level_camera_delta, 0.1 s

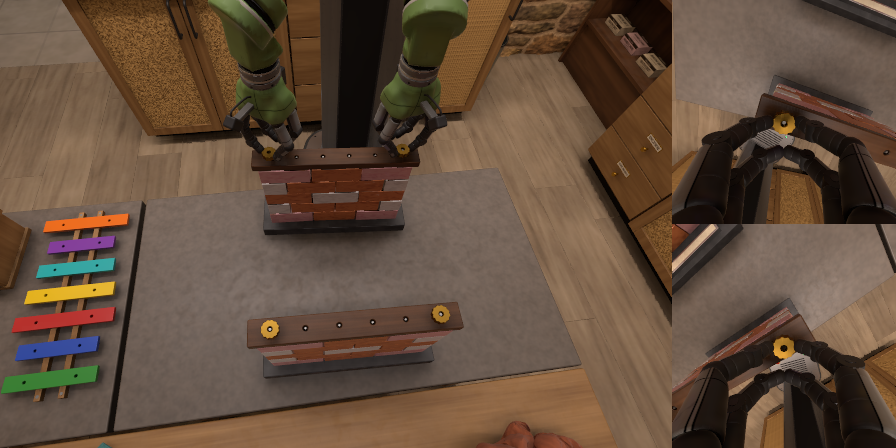R -103 513 444, -1 100 0, -88 0 47, 20, tips 18 -18 146, 18 18 146, -18 6 143, -18 -6 142. L 132 514 459, 0 100 0, -93 0 -36, 21, tips 19 18 147, 18 -19 146, -18 -6 142, -18 6 143. Base. Camera 782, 2 88 48, 100 -2 0

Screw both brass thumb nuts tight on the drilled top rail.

R496501502500474500501t500498500i500500500m500502500r500500499 L497500499500478500502t500500500i500498500m500498500r500502500 B500500500
